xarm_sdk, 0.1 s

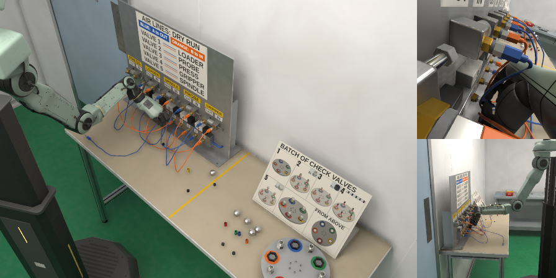R 624 -289 63, 27 -22 -94, -51 -86 5, 0, tips 21 43 128, 25 69 131, 8 52 82, -14 50 73. Base. Camera -844 -903 1464, 69 18 -70, 25 -97 0
arm.set_servo_cartesian([624.2, -289.3, 62.6, 176.9, -20.2, -29.6])
arm.set_gripper_position(0)
arm.move_thumb(21.2, 42.7, 128.1)
arm.move_index(24.7, 68.9, 130.8)
arm.move_middle(8.5, 52.4, 82.0)
arm.move_ring(-13.8, 49.6, 72.8)
base.move(0.0, 0.0, 0.0)

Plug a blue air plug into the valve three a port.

arm.set_servo_cartesian([624.1, -289.4, 63.5, 176.9, -20.0, -29.7])
arm.set_gripper_position(47)
arm.move_thumb(22.5, 38.0, 128.8)
arm.move_index(23.7, 75.9, 129.8)
arm.move_middle(7.5, 52.4, 89.0)
arm.move_ring(-13.8, 48.6, 78.8)
